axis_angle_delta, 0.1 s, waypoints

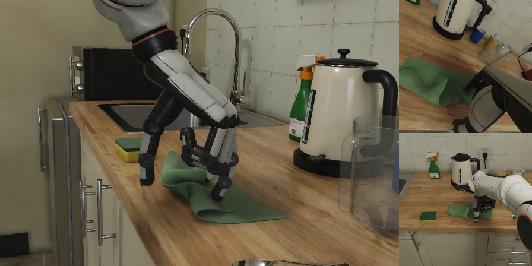R 647 138 951, -18 6 -98, 92 -35 -19, 58, tips 21 12 177, 21 120 178, 9 62 106, -14 57 94, -30 56 85. Camera 438 -448 1156, 36 91 -21, 93 -36 3

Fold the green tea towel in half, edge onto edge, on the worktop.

position: 1.9 -0.5 2.6; rotation: -0.22 -0.56 -0.80 4.8; gripper: 5.7; thumb: 0.0 0.0 0.0; index: 0.0 0.0 0.0; middle: 0.0 0.0 0.0; ring: 0.0 0.0 -0.1; little: 0.0 0.0 0.0
